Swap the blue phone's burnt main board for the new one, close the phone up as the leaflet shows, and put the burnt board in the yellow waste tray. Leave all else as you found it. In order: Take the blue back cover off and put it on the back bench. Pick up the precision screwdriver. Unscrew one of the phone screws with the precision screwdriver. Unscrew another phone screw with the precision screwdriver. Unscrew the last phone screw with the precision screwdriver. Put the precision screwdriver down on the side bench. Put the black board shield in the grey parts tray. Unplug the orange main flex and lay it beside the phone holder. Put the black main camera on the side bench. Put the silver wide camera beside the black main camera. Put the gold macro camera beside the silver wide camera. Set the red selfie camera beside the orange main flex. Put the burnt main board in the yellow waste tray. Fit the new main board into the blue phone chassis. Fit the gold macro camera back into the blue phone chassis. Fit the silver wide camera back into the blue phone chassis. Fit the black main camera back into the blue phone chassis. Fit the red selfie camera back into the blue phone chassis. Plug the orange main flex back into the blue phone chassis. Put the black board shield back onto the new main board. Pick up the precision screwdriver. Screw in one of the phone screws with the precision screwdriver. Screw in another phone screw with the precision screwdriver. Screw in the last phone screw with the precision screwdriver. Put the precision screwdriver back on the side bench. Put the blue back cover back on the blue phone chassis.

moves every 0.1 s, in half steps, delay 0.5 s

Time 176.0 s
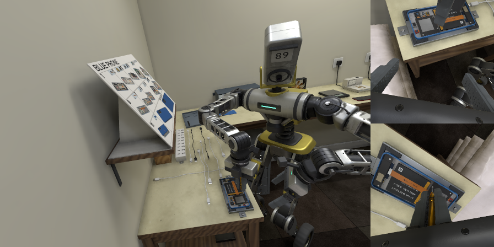C524 R532640387500600500559500419009e511585456 L556638374445579528546500589108e658602355

R500498500498604501500
R500500500498604501500
R500502500499604498500
R502500499499606498500
R500500500500606500500
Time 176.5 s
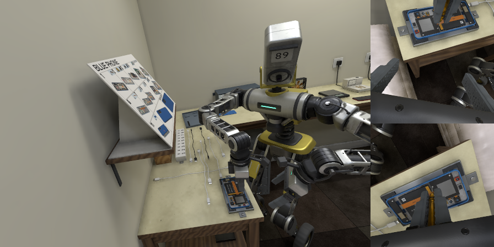C524 R531640387500600500455500411009e511585455 L556638374445579528546500589108e658602355

R500500500500604500500
R500500500500604500500
R499500498500604500500
R499500498500604500500
R500500500500604500500
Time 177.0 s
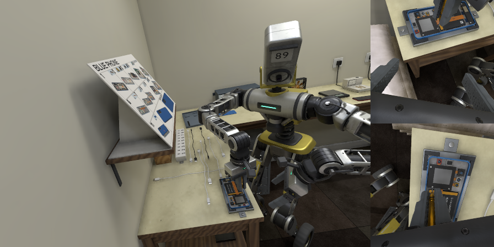C524 R531640387500600500402500481009e510584456 L556638374445579528546500589108e658602355

R501500502500604500500
R500500500500604500500
R500500500500604500500
R500502500500604500500
R500500500500604500500
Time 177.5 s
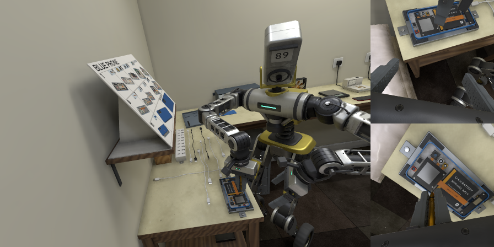C524 R531640386500600500431500572009e511584456 L556638374445579528546500589108e658602355

R500500500500604500500
R501500502500604500500
R501500502499598498500
R500500500499560498500
R500500500502520499500
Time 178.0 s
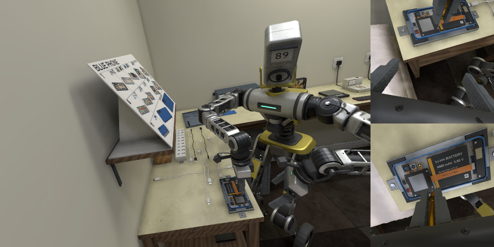C524 R532640387500600500523500597009e511583456 L556638374445579528546500589108e658602355

R500500500
R500500500500500500500
hold
hold
R497502499
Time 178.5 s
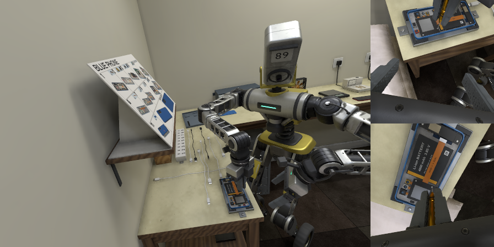C524 R532640387500600500579500562009e511583456 L556638374445579528546500589108e658602355

hold
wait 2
R502502499
hold
R502504499
R500506500500492500500
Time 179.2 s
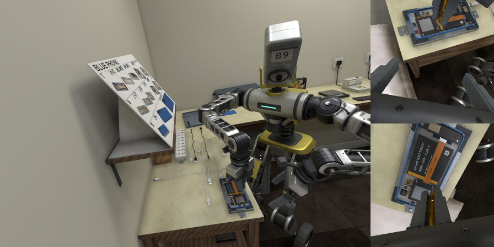C524 R531641386500600500579500561009e511583456 L556638374445579528546500589108e658602355

R500506500500456500500
R500506500500416500500
R500506500500398500500
R500506500500394500500
R500506500500394500500
R500506500500394500500
R500506500500394500500
R498506501500394500500
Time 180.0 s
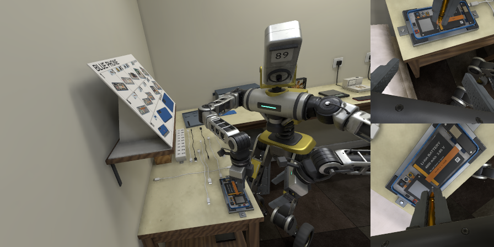C524 R531641386500600500537500593009e511584455 L556638374445579528546500589108e658602355

R498506501500394500500
R498506501500394500500
R497506499501394502500
R497506499501394502500
R498506501500394500500
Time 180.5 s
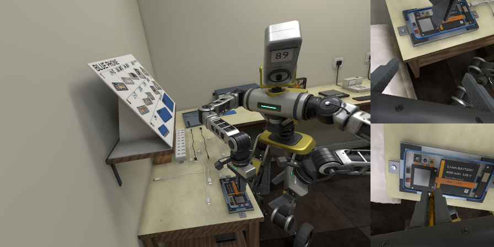C524 R532641386500600500441500581009e511584456 L556638374445579528546500589108e658602355

R498506501500394500500
R497506499500394500500
R497506499500394500500
R497506499500394500500
R498506501500394500500
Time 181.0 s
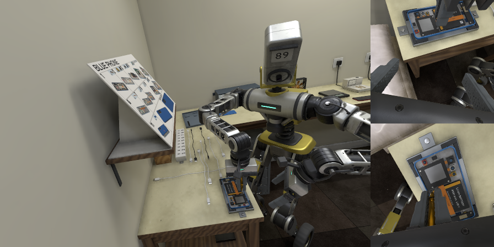C524 R531641386500600500400500493009e511585455 L556638374445579528546500589108e658602355

R498506501498394501500
R498506501498394501500
R497506499501394502500
R498506501501394502500
R498506501500394500500
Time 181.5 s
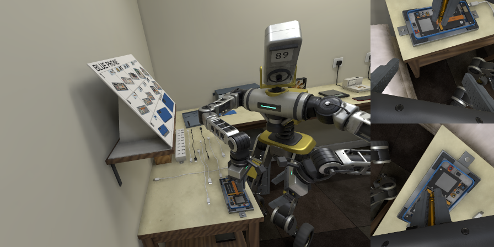C524 R531641386500600500453500412009e511585455 L556638374445579528546500589108e658602355

R498506501500394500500
R498506501501394502500
R500506500501394502500
R500506500500394500500
R500506500502400499500
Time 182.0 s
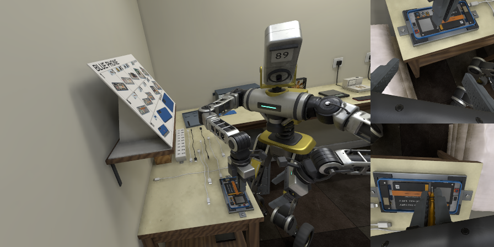C524 R532641386500600499550499413009e510585456 L556638374445579528546500589108e658602355

R500506500500438500500
R500506500500478500500
hold
hold
R500502500
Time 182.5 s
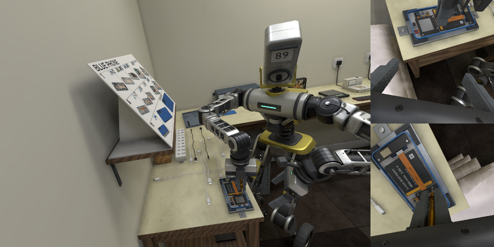C524 R532641387500600500600500494009e510585456 L556638374445579528546500589108e658602355

R500500500
R500498500
R500498500500508500500
R497498499500544500500
R499498498500584500500
R500500500500602500500
R500500500500604500500
R500500500500604500500
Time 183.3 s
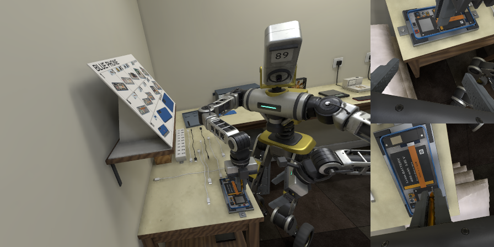C524 R532640387500600500600500503009e510585456 L556638374445579528546500589108e658602355

R500500500500604500500
R500500500500604500500
R500500500500606500500
R502500499500606500500
R503500501500604500500
